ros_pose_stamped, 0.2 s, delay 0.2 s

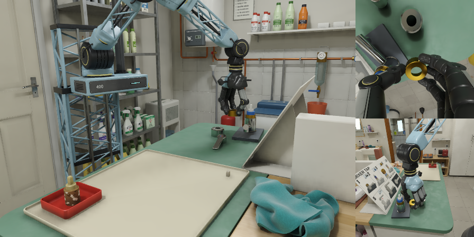R 659 361 960, -1 0 -100, -98 19 1, 44, tips 0 -31 174, 30 16 175, 0 36 179, -30 19 176. Camera 1378 -645 1216, -72 65 -23, 68 74 -2
pose: {position: {x: 0.6588, y: 0.3615, z: 0.9603}, orientation: {x: 0.638, y: -0.770, z: -0.003, w: 0.005}}
gripper: {position: 0.0435}
thumb: {thumb_x: 0.0000, thumb_y: -0.0310, thumb_z: 0.1744}
index: {index_x: 0.0303, index_y: 0.0165, index_z: 0.1750}
middle: {middle_x: 0.0000, middle_y: 0.0358, middle_z: 0.1786}
ring: {ring_x: -0.0303, ring_y: 0.0190, ring_z: 0.1761}

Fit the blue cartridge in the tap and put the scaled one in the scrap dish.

pose: {position: {x: 0.6900, y: 0.3693, z: 1.0044}, orientation: {x: 0.824, y: -0.567, z: -0.001, w: 0.016}}
gripper: {position: 0.0287}
thumb: {thumb_x: 0.0000, thumb_y: -0.0087, thumb_z: 0.1668}
index: {index_x: 0.0303, index_y: 0.0124, index_z: 0.1739}
middle: {middle_x: 0.0000, middle_y: 0.0103, middle_z: 0.1720}
ring: {ring_x: -0.0303, ring_y: 0.0118, ring_z: 0.1738}
